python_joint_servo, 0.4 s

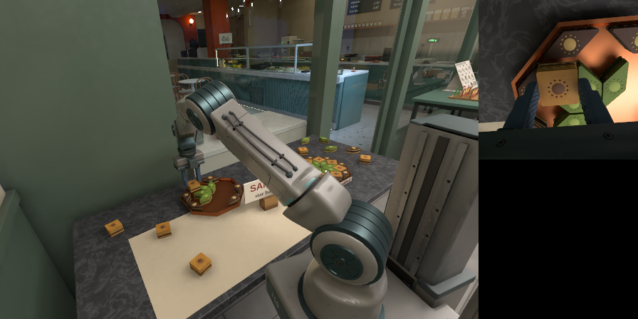R joints 57 54 -26 70 24 61 -11, 271 -604 930, 1 0 -100, -96 -27 -1, 44. Torso joints 545. Base. Camera 331 231 1415, -27 -86 -44, -94 33 -6
arm.servo_j([0.992, 0.940, -0.451, 1.221, 0.420, 1.068, -0.185])
arm.gripper.move(0.044)
torso.move(0.545)
base.move(0.000, 0.000, 0.000)

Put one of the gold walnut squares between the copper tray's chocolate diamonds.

arm.servo_j([0.997, 0.969, -0.441, 1.228, 0.428, 1.031, -0.191])
arm.gripper.move(0.040)
